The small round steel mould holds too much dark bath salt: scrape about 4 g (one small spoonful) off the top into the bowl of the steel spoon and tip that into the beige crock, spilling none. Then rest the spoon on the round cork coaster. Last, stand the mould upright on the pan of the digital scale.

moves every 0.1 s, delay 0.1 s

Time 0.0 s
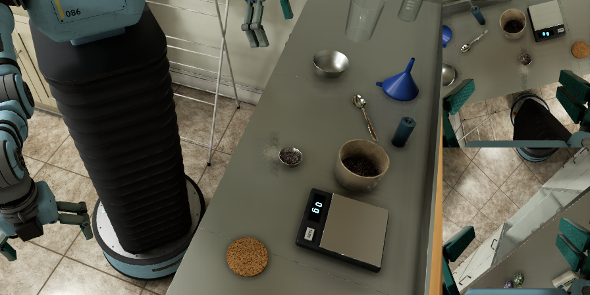C551 R417668332500600500592500539120e395630384 L527639447535590475441501419120e528583518

hold
L501499499
L505496496497497501500
L513492491493493502500
L523487485490489503500
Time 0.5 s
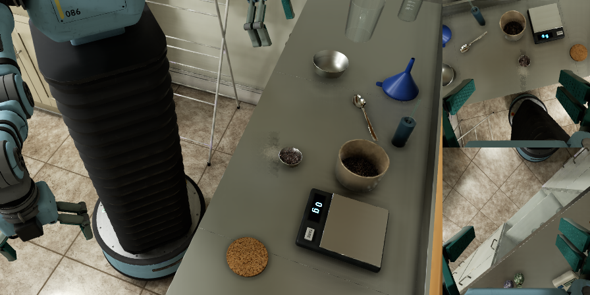C551 R417668332500600500592500539120e395630384 L529638446535590473444497417120e528583518

L533482482487484504500
L542478482483479505500
L551475484481476506500
L560476489479472508500
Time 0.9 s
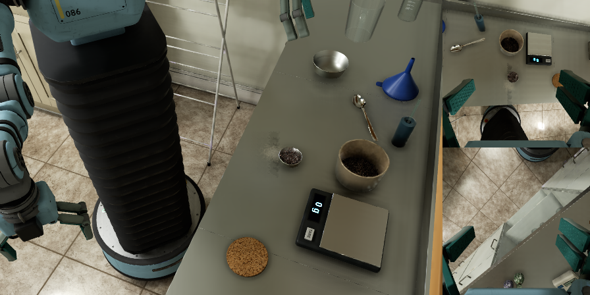C551 R417668332500600500592500539120e395630384 L545629438536586464469475409120e530589518

L568479497478469510500
L572486506478466512500
L573497515479464515500
L570509523481464517500
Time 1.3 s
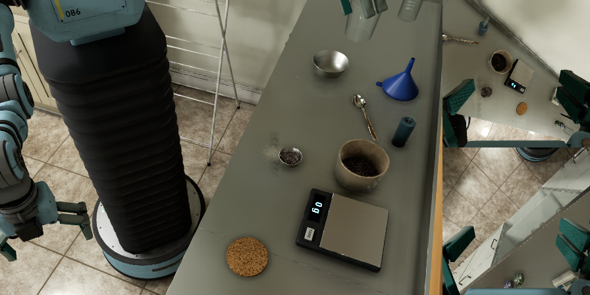C551 R417668332500600500592500539120e395630384 L575622439538581455520445419120e533599517

L564522528483465518500e507531487
L556535531486465520500
L544545531489466521500
L532552529491468521500
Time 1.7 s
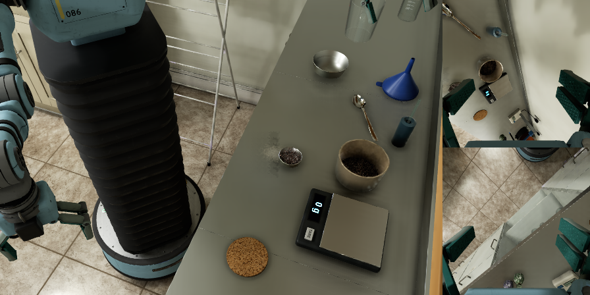C551 R417668332500600500592500539120e395630384 L600634451534581453571445457120e536612511

L521556526494472521500
L510553522496477519500
L502549517498480517500
L497541513500484514500
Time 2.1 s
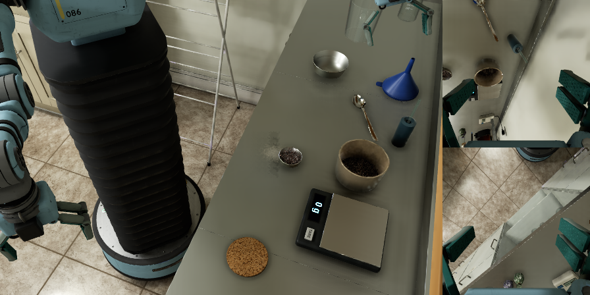C551 R417668332500600500592500539120e395630384 L608658462524586455595471494120e537620504

L495532509500488511500
L495522506501492508500
L497511503501496504500
L499503501
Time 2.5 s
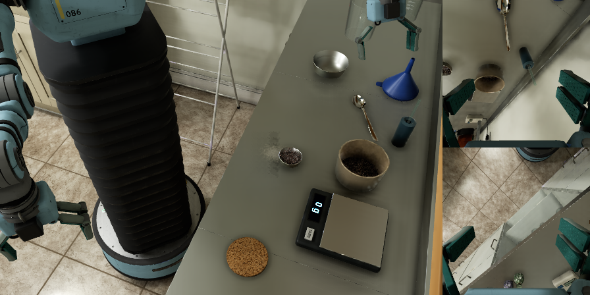C551 R417668332500600500592500539120e395630384 L606671465517589457599486509120e537624500

hold
hold
hold
hold
L499500500
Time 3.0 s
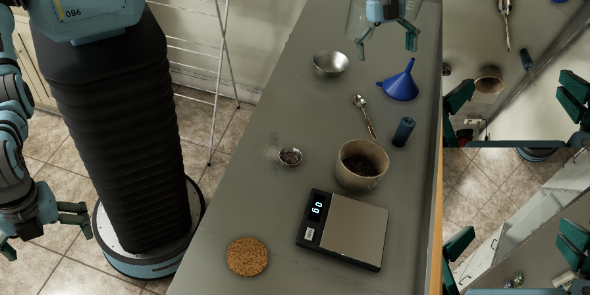C551 R417668332500600500592500539120e395630384 L606671465517589457598486510120e537624500

R499504500e500504500 L499504500e500503499
R499510500e500510500 L500510500e500509497
R500516500e500516500 L500515500e500516498
R500521500e500521500 L500520500e500521500
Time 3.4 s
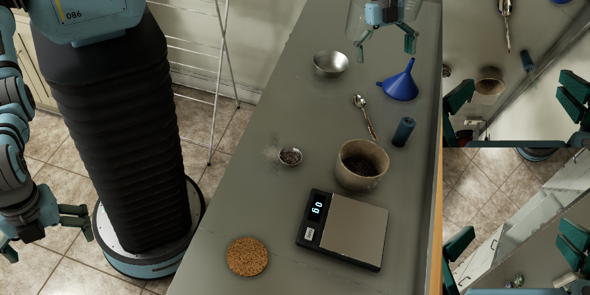C551 R417672332500600500592500539120e395632384 L606674465517589457599486510120e537626500

R500524500e500523500 L500524500e500523500
R500523500e500523500 L500524500e500522499
R500522500e500522500 L499522500e500521499
R500519500e500520500 L499518500e500520500
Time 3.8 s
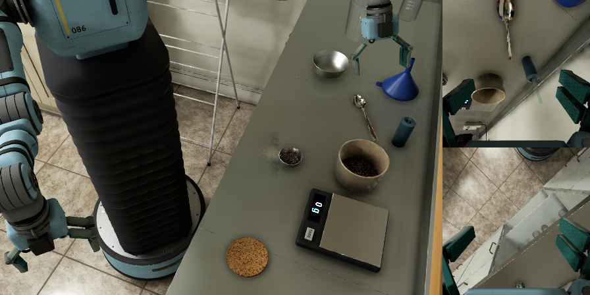C551 R417682332500600500592500539120e395642385 L606685465517589457599486510120e537636500

R499518500e500520500 L499518500e500520500
R499519500e500521500 L500520500500500500500e500520499
R500521500e500522500 L500521500e500521499
R500521500e500521500 L500520500e500521500
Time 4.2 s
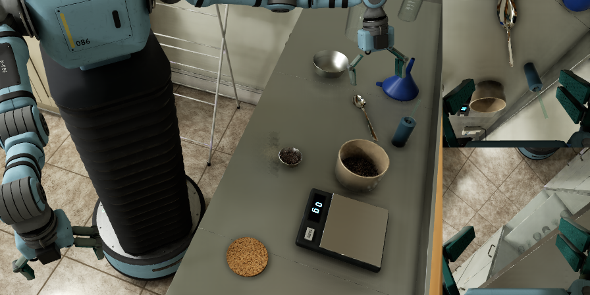C551 R417691332500600500592500539120e395651385 L606694465517589457599486510120e537645500

R500521500e500521500 L500520501e500521501
R500521500e500521500 L500520501e500521500
R499522501e500522500 L499522500e500522500
R499520500e500521500 L499521500e500521500
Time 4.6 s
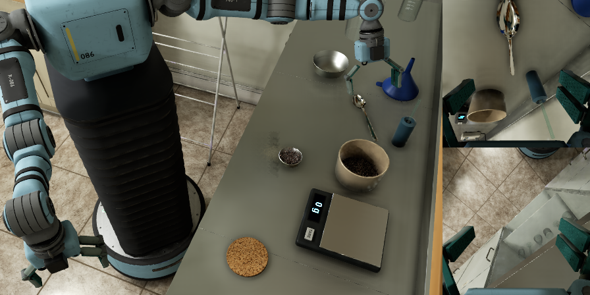C551 R417701332500600500592500539120e395660385 L606704465517589457599486510120e537655500

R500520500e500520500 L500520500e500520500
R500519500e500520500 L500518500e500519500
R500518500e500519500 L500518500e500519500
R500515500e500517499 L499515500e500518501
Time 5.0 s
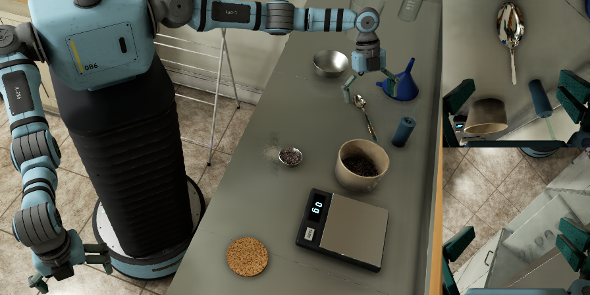C551 R417710332500600500592500539120e395669385 L606712465517589458599486510120e537664500

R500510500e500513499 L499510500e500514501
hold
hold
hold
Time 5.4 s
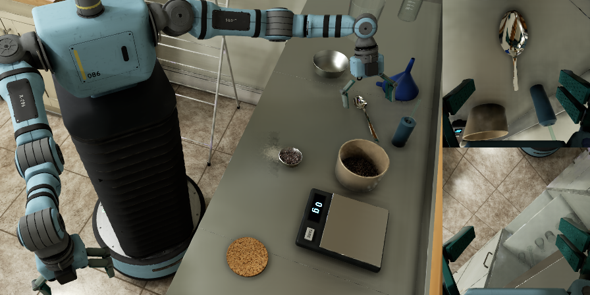C551 R417713332500600500592500539120e395675384 L606716465517589458599486510120e537669500

hold
hold
L503502494501499498460
L506504487502499496460
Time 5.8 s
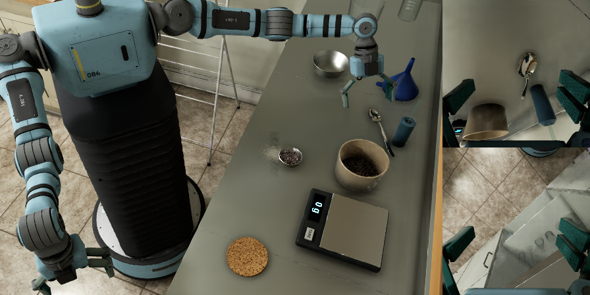C551 R417713332500600500592500539120e395674384 L606716465517589458598486510120e537669500

L509506483503498495460
R499501500 L510506482503498494460
L508506485502499495460
L505506490501499497465
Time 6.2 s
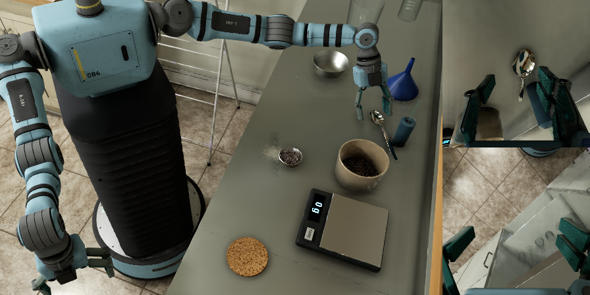C551 R417713332500600500592500539120e395675384 L610718458524589462597478511062e537672495

L503506496
L502507499
L501508499
R500500500 L500508499
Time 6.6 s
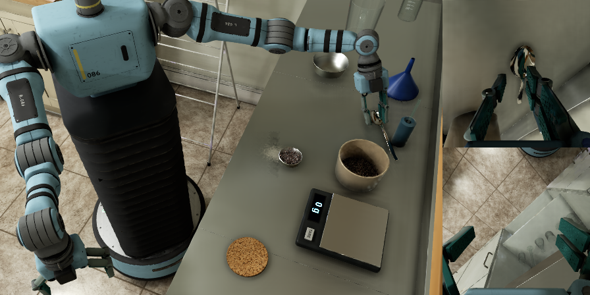C551 R417713332500600500592500539120e395675384 L611721456526589462597477512032e537672491

L500507499
L501506500500500499475
L501504500
L500505500
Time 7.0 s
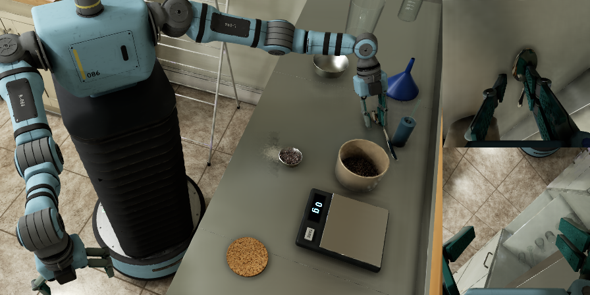C551 R417713332500600500592500539120e395675384 L611723456527589462596476512024e537673490

hold
hold
L500505499
L500502499500500502496
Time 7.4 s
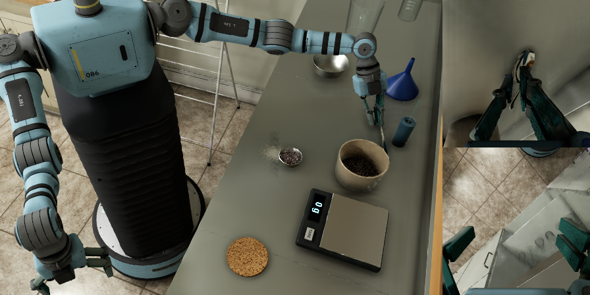C551 R416713332500600500592500539120e395675384 L611723456528588462596475512010e537673490

L500502499500500502504
hold
hold
hold
hold
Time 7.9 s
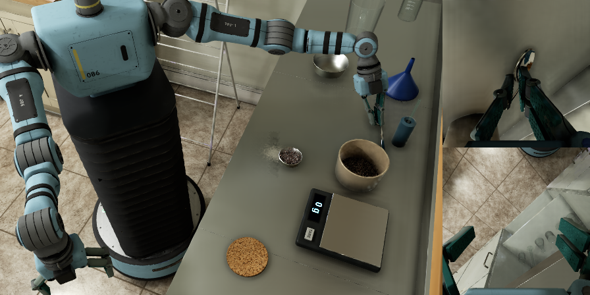C551 R417713332500600500592500539120e395675384 L611723456527589462596476512008e537673490

L499503500500501501500
L498502501500502501500
L495502505500504501500
L492501509500507501500
L489501513500511501500
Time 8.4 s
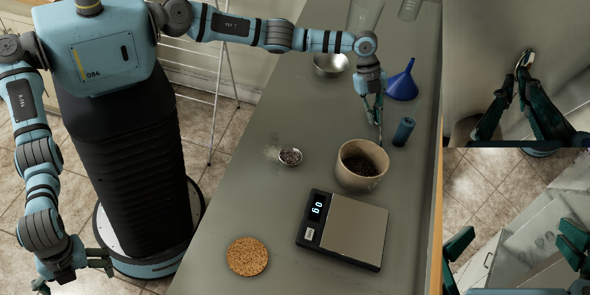C551 R417713332500600500592500539120e395675384 L610722457526589461597475508007e537673492

L487501515500513501500
L485502514500514501500
L484501513500515501500
L484501511501515502500
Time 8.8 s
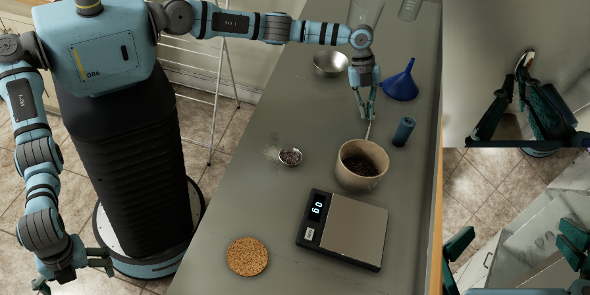C551 R417713332500600500592500539120e395674384 L605722463518588457596475489007e536673501

L484501509501515502500
L484501507500515501500
L484501506500515501500
L484501504501516501500
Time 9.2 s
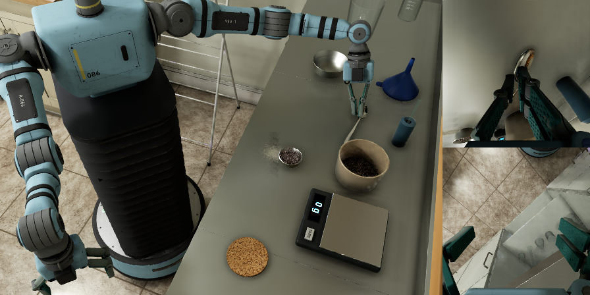C551 R417713332500600500592500539120e395675384 L599722466508588454591475468006e536671506

L484501501501516501500
L484502498500515501500
L484501497500515501500
L484501495500514501500
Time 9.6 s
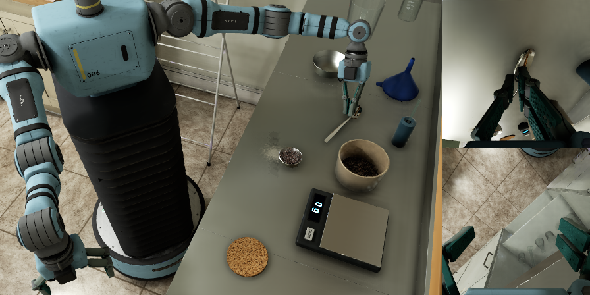C551 R417713332500600500592500539120e395675384 L593722466497589454582475448006e536671506

L485501493500514501500
L487501493500513501500
L491501494500510501500
L494501496
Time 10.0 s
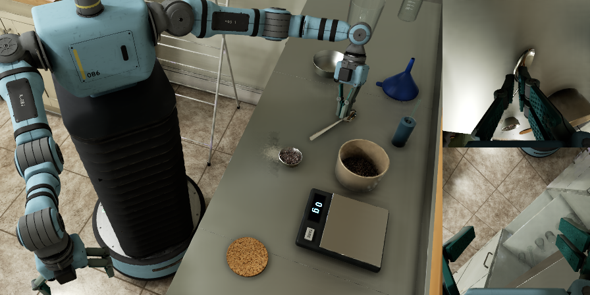C551 R417713332500600500592500539120e395675384 L587722464488589455570475433006e536672505

L497501498500502501514
L499501500500501501512
L499501500500500500500
hold
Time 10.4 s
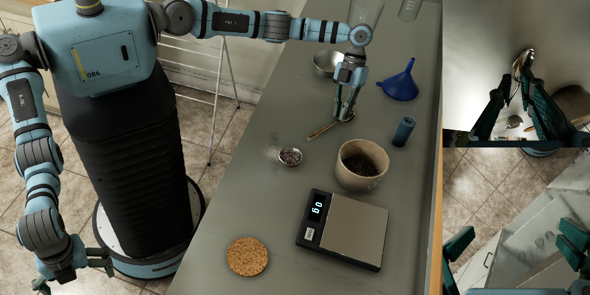C551 R417713332500600500592500539120e395675384 L586722463486588455568476431018e536672502

hold
L500497500
L500494500500500500523
L500491500
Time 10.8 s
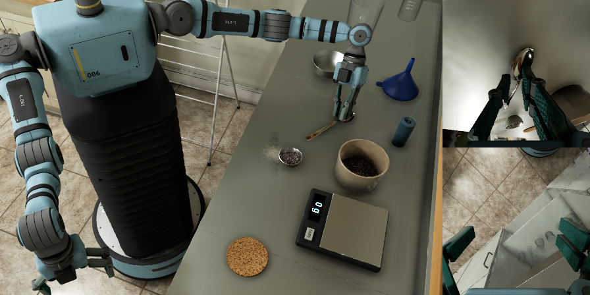C551 R417713332500600500592500539120e395675384 L586722463486588455568476431019e536672504

L500489500
L499489500
L499490500
hold
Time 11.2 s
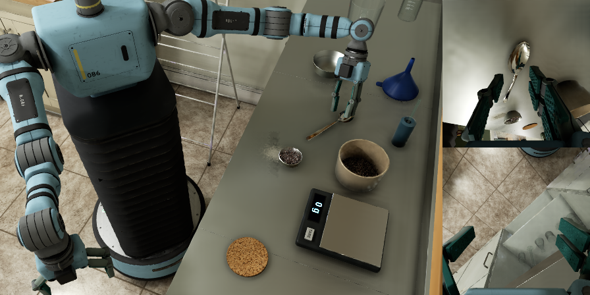C551 R417713332500600500592500539120e395675384 L586717463487589456568476431041e536670504

L500498500
hold
hold
hold
R500497500e500497500 L500497500e500497499
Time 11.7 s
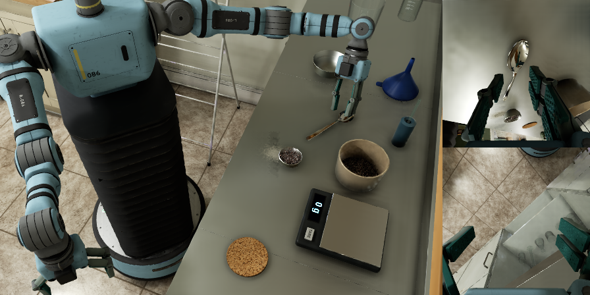C551 R417713332500600500592500539120e395675384 L587716463486589456568476431041e536670504

R500492500e500492500 L500491500e500492499
R500486500e500486500 L499486500e500486499
R499482501e500482500 L499482500e500482499
R499477500e500478500 L500477501e500478499
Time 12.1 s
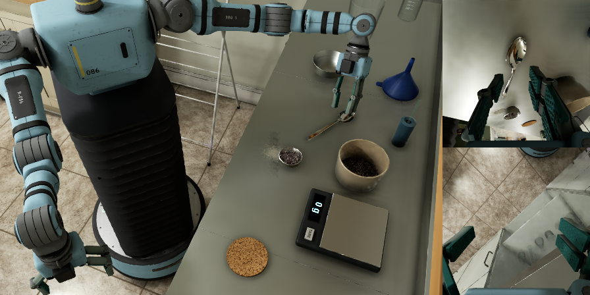C551 R417710332500600500592500539120e395671384 L586713463486589456568476431041e536667504

R499473500e500475499 L500472500e500476500
R500476500e500477500 L499475500e500478500
R500479500e500479500 L499479500e500480499
R500482500e500482500 L500483500e500482499
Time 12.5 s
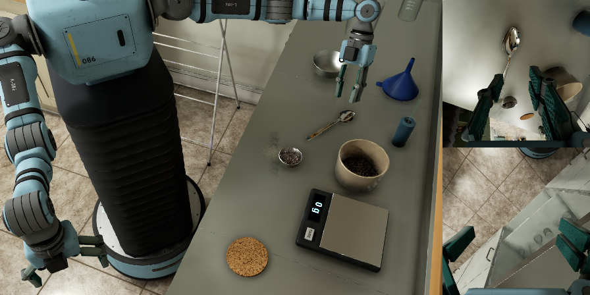C551 R417699332500600500592500539120e395661384 L587702463486589456568476431041e537656504

R500480500e500481500 L500480500e500480499
R500481500e500481500 L499481500e500480500
R499480500e500480500 L499480501e500480500
R499481501e500481500 L499480501e500481499
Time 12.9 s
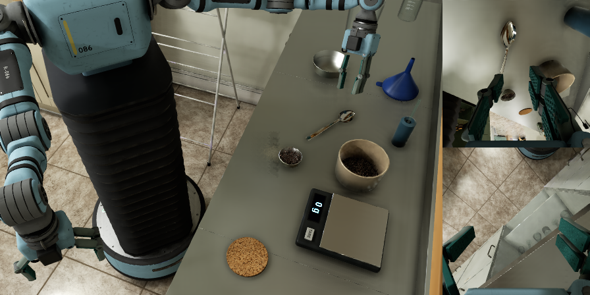C551 R417690332500600500592500539120e395652384 L587693463486589456568476431041e537648504

R500482500e500482500 L500481500e500481499
R500483500e500482500 L500482500e500481499
R500482500e500481500 L500482500e500481499
R500479500e500480500 L500480500e500480499
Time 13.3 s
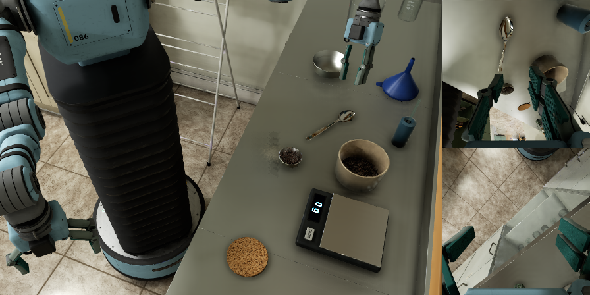C551 R417682332500600500592500539120e395644384 L587685463486589456568476431041e537640504

R500480500e500480500 L499480500e500480499
R499481500e500481500 L499481500e500480500
R499480500e500480500 L499480500e500480500
R500481500e500481500 L500480500e500480499
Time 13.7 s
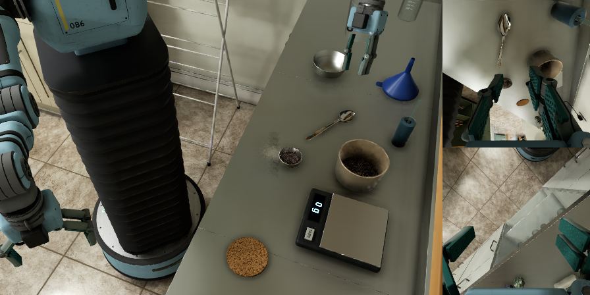C551 R417673332500600500592500539120e395635384 L586676463486589456568476431041e537631504

R500484500e500483501 L500484500e500482499
R500488500e500486501 L499489500e500484499
R500494500e500492501 L500494500e500490499
L500498500
